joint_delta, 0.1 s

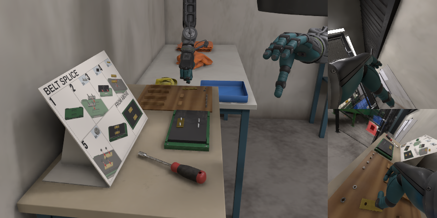R joints 7 99 -72 126 -49 -4 104, 239 -352 45, -2 1 -100, 72 69 -1, 22, tips 17 21 106, 17 72 107, 7 44 74, -10 40 66. L joints -9 46 -14 130 -43 -53 78, 538 324 299, 79 22 -57, -55 -15 -82, 96, tips 15 12 123, 21 -106 124, 4 -106 125, -13 -107 122. Torso joints 549. Base. Camera 1045 698 479, -49 -78 -39, -84 54 -2

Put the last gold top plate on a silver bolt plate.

R608502394495428520552499t500500500i500501500m500500499r500500499 L500500500500500500500500t500500500i500500500m500500500 B500500500
